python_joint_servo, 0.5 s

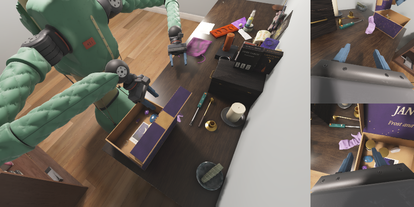R joints 101 58 -97 136 -115 69 63, 644 -159 165, 54 21 -82, 36 -93 0, 56. L joints 31 73 -46 138 -120 23 9, 591 186 76, 53 -76 -37, -82 -57 0, 70. Torso joints 531. Camera 895 -447 723, -36 42 -83, 84 53 -10
right.servo_j([1.764, 1.014, -1.693, 2.378, -2.015, 1.209, 1.105])
right.gripper.move(0.056)
left.servo_j([0.537, 1.277, -0.808, 2.416, -2.087, 0.410, 0.165])
left.gripper.move(0.070)
torso.move(0.531)

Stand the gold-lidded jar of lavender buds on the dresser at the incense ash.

right.servo_j([1.736, 1.177, -1.733, 2.400, -2.064, 1.176, 1.054])
left.servo_j([0.539, 1.276, -0.808, 2.415, -2.084, 0.412, 0.164])
torso.move(0.530)
